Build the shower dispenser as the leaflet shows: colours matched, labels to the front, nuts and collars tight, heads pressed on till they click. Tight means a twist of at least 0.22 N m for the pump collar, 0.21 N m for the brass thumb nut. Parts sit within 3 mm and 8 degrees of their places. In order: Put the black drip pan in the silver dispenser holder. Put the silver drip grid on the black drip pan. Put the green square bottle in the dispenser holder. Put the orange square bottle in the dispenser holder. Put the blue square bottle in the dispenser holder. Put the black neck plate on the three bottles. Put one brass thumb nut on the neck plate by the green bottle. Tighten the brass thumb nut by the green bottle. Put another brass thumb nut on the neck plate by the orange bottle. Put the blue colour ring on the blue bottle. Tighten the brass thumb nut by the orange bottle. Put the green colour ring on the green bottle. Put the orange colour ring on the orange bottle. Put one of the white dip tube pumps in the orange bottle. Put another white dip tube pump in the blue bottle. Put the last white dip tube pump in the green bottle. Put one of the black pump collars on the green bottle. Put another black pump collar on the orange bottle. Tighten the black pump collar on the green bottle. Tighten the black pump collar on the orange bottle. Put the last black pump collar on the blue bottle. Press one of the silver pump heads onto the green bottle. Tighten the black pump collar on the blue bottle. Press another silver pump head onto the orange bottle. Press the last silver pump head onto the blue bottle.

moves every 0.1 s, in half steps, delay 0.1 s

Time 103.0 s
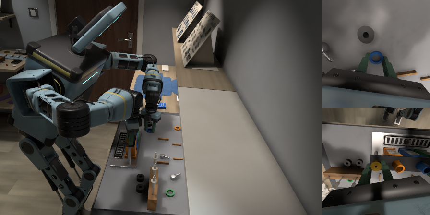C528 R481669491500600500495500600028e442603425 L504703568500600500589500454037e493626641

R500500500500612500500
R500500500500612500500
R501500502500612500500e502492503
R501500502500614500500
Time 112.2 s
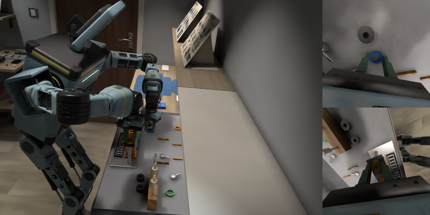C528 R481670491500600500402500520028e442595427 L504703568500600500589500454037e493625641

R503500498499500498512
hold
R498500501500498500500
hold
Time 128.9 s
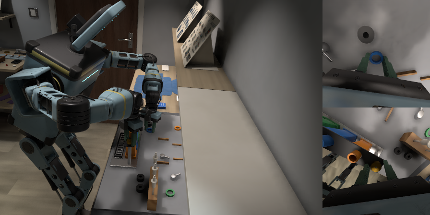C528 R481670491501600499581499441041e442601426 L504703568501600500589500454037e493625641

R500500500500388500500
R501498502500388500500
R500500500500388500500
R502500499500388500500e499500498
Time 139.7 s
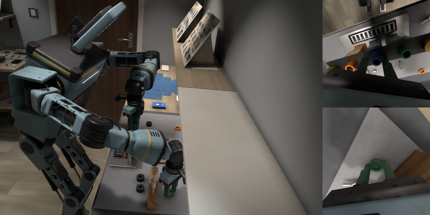C528 R528703451500600500432500426036e456623439 L483671524502600501552498585037e498608598

hold
hold
hold
L500500500
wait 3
L500500500500500500514
L500500500500500500513
hold
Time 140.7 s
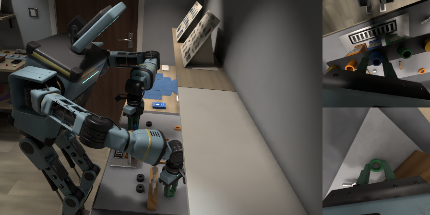C528 R528703451500600500432500426036e456623439 L483671524502600501552498585050e498608598

hold
R501492502 L500492500
R504474507500498500500 L500474500
R506458517 L503460501
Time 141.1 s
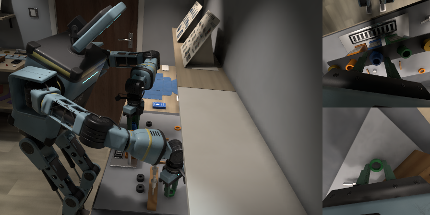C528 R529700452500600500433500426036e456622439 L483668524502600501552498585050e498607598

R508454532500498500500 L506454506
R509458553 L513458513
R505464577 L526476526500498500500
R495470595500504500500 L540496541500496500504
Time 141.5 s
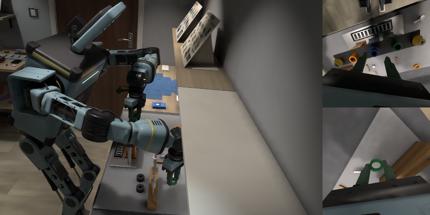C528 R530691463500600500433500426036e458617442 L486660527502600501552499586050e498603602

R485480601500506500500 L553518554
R472488602501506502500 L559538560500498500503e502516564
R457496597501506502500 L561552564
R445496593500508500500 L561560564500498500500
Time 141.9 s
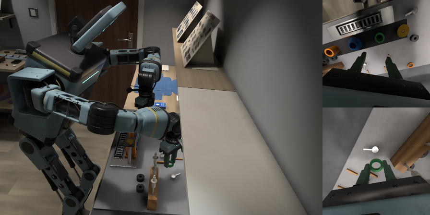C528 R524688485500600500430500429036e460613446 L499667539502600500550499586056e499607616

R438492590500510500500 L559568565500496500500
R439478587501508502500e504468514 L561566564500496500504
R441464584501508502500e508466521 L561564564
R446452580500510500500e507464522 L564560561500498500500
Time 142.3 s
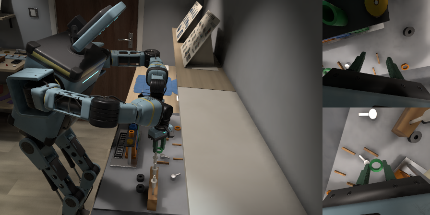C528 R511683505500600499425500434036e462607449 L512682553501600501549499587060e498615628

R447444578501512502500e507462526 L569558561
R449438577501512502500 L576548561500498500500
R449440577500510500500 L580544564500498500500
R448440575500510500500 L577536560
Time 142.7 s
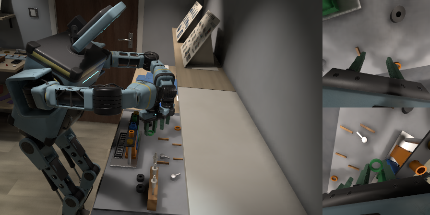C528 R500670522501600499420500440036e463598456 L529693567500600500547500588060e496621634

R443444571501512502500 L572526554499498498500e499508506
R440454566501512502500 L561516545
R442474558500510500500 L548506531
R447492547500510500500 L530502521
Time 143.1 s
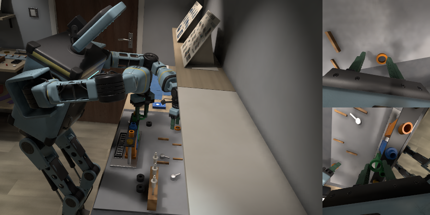C528 R487661537501600499415500448036e464591464 L542697577500600500547500588060e495623635

R460504534501508502500 L514500508
R474508523501504502500
R487506510
hold
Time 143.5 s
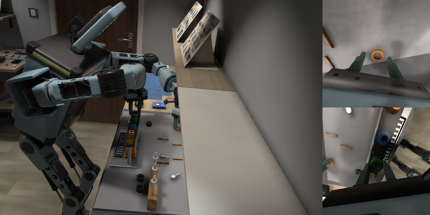C528 R481662542500600499413500451036e465590468 L544697578500600500547500588060e496623635

hold
hold
R503504501 L501502502501498502500
R504508500499502498500 L502506503
R504510500 L505510504
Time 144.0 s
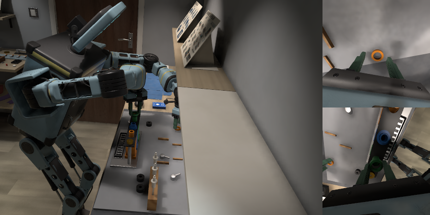C528 R482663542500600499413500452036e465591468 L544698578500600500546500589060e496624635

R502510499 L505510504
R500512500 L504510502
R500512500 L501510502
R500510500 L500510500
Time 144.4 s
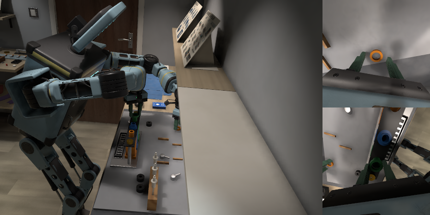C528 R482665542501600499412500452036e466592469 L545700579500600500546500589060e496625634

R500510500 L500510500
R500512500 L500510500
R500512500 L500508500500500500460
R500510500 L500506500500500500460
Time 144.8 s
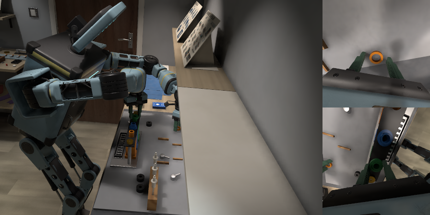C528 R482667542501600499412500452036e466593469 L545702579500600500546500589056e496626634

R500510500 L500502500500500500460
R500510500 L500500500500500500460
R500512500 L500500500500500500490
R499512498 L500500500500500500490
